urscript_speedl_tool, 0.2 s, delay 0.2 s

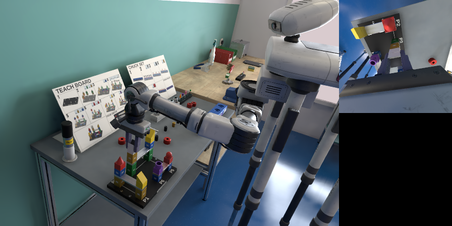R -74 547 731, -1 100 0, -87 -1 49, 27. Base. Camera 1579, 6 47 88, 99 -12 0

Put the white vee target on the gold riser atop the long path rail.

speedl(in_tool([0.000, 0.000, 0.000, 0.00, 0.01, 0.00]), a=5)
rq_move(100)
set_base([0.000, 0.000, 0.00])
